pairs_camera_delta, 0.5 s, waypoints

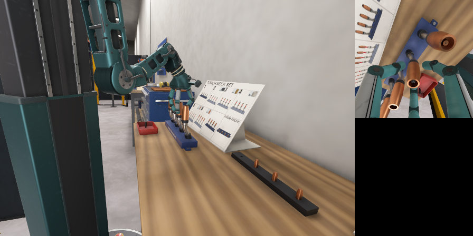R 9 -39 716, -4 97 26, -94 5 -32, 44, tips 0 -30 152, 26 15 152, -26 15 152. Base. Camera 283, 4 -97 -26

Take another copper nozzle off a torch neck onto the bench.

position x=+1 y=+0 z=+0 rotation rx=+0.2 ry=+0.1 rz=-0.1 grip=-8 thumb thumb_x=+0 thumb_y=+5 thumb_z=+0 index index_x=-4 index_y=-3 index_z=+0 middle middle_x=+4 middle_y=-2 middle_z=+0
